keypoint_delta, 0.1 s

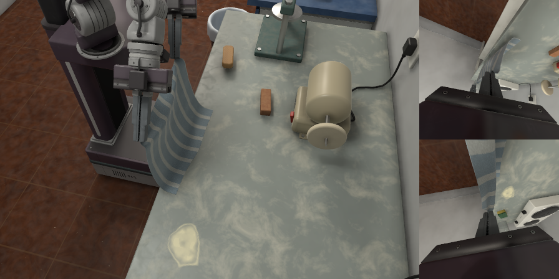R -150 583 438, -10 74 -67, 99 -1 -15, 2. L -92 583 704, -1 64 -77, 100 0 -1, 2. Camera 772, 0 81 59, 100 0 0

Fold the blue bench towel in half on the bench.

R496476533499501502490502502 L499475532492505503501505504
